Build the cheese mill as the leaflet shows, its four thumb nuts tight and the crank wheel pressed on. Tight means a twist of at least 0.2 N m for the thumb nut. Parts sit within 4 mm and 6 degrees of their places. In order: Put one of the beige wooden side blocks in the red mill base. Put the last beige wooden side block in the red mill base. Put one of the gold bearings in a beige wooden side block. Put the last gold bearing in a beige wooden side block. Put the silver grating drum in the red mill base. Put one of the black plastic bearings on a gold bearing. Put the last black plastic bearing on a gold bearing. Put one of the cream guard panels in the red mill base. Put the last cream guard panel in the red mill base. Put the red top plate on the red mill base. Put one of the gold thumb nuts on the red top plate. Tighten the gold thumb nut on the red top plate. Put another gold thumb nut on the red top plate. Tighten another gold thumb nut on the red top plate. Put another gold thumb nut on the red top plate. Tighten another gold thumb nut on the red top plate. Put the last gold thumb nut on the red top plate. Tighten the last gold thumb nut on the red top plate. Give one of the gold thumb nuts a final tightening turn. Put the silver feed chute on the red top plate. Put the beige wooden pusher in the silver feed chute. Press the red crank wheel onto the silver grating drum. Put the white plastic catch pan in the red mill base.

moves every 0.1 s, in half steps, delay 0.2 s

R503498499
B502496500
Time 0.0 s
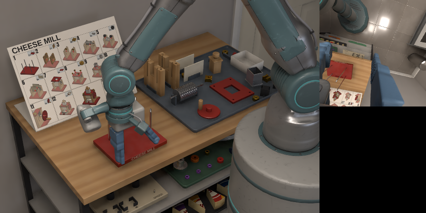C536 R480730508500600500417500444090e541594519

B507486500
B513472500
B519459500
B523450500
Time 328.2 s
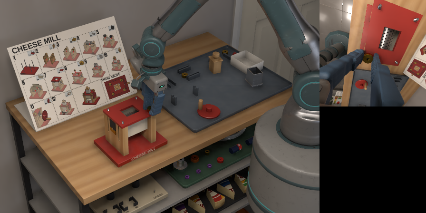C536 R495755597494599509444490582024e561620577

hold
R503496499500504500500
R503496499500506500500
hold
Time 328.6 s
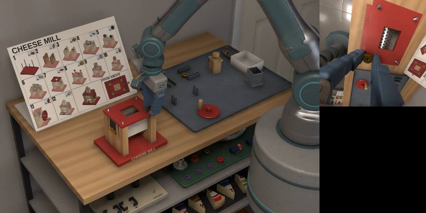C536 R495755597495599509446490583024e561620577

hold
hold
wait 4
R504496498501504503500
hold
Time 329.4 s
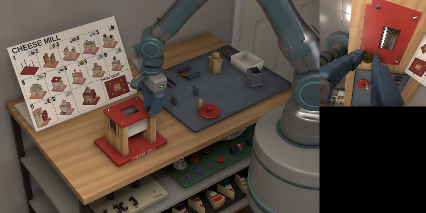C536 R495755597495599509447490584024e561620576

R504496498500504500500
hold
hold
R504496497500504500500
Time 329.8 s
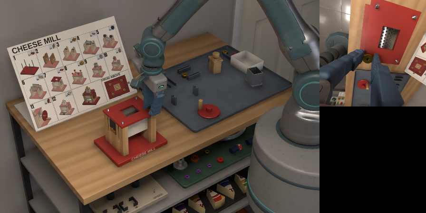C536 R495755597495599509448489585024e561620576

R504496497500506500500
hold
hold
R505496498499504502500
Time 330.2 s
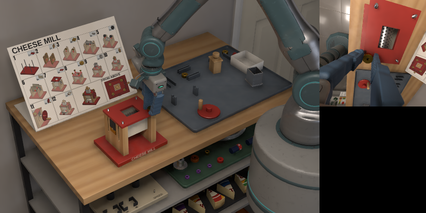C536 R495755597495599509450489586024e561620576

R505496498499506502500
R505496498500506500500
hold
hold
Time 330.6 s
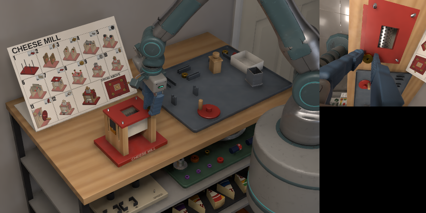C536 R495755597495599509452489587024e562620576

R505498498500504500500
R505498498500506500500
hold
hold
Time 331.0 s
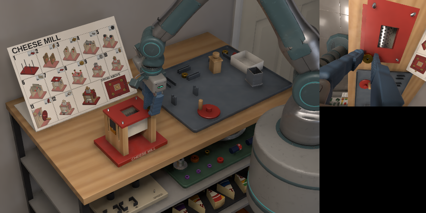C536 R496755597495599510453489588024e561620576

R505498498500502500515
R505498498500502500506
hold
hold
hold
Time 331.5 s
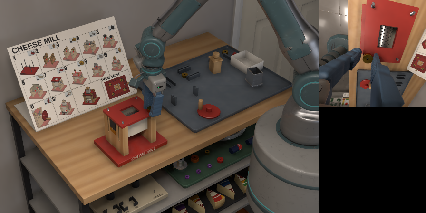C536 R495755597495599510454489588028e562620576

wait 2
R504498500
R504498502500498500500
R501496503505486503500
R497494501512476508500
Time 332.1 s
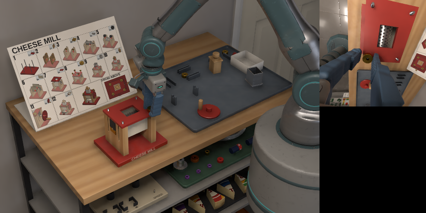C536 R496755598495599510454489588030e561620576

R498494499515470510500
R499494497515468511500
R499492497514468511500
R498492496514468515500
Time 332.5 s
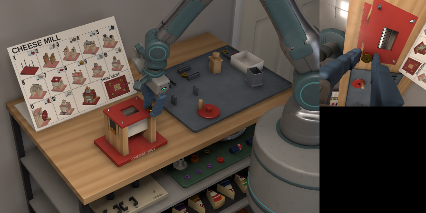C536 R495754598486598517439478576030e564619574

R498492496514470515500
R500492497511470515500
R501492496511470515500
R503494494509472514500
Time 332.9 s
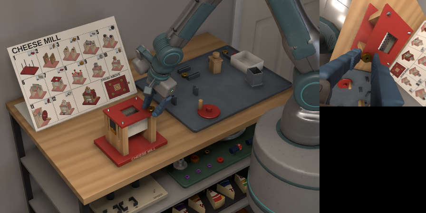C536 R494753597472594522426465558030e568616573

R504496493505480509500
R506498495
hold
hold
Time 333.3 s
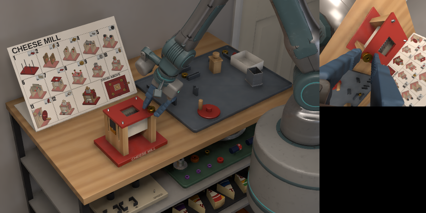C536 R494753596463591521421458545030e570615572

hold
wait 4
R506496501500500500505
R506492501
R506492501500496500500
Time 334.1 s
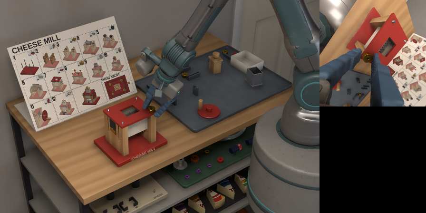C536 R494753596464591521421458545030e570615572

R504494499499488498497
R502498499496482495500
R500500497497478492500
R501500497497476492500
